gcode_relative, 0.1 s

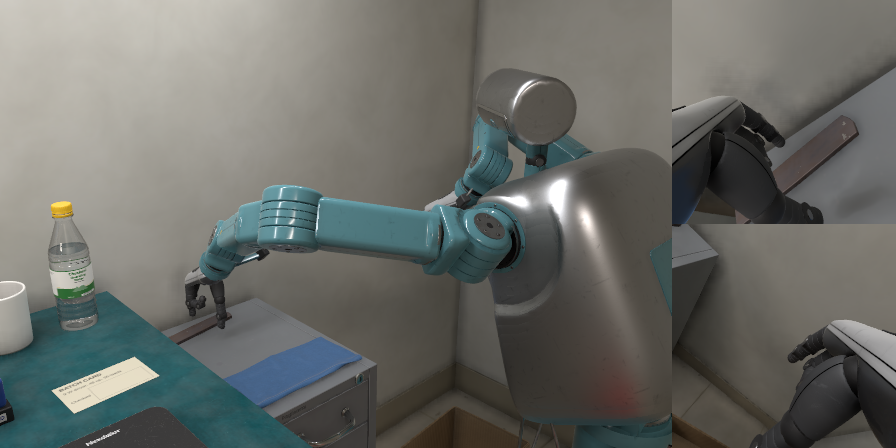R 429 19 152, 0 0 -100, 100 0 0, 72, tips 15 -12 123, 15 105 123, 6 43 74. L 691 454 36, 0 0 -100, -98 -18 0, 50, tips 15 -3 124, 15 -91 125, 6 -44 74. Camera -351 1026 631, 70 -64 -32, -67 -74 -1

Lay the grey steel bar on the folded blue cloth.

T1 G91 G1 X0.0 Y0.1 Z0.0 A0.0 B0.0 C0.0 S71.2
T2 G91 G1 X-0.2 Y4.0 Z-0.3 A0.0 B0.0 C0.4 S49.8
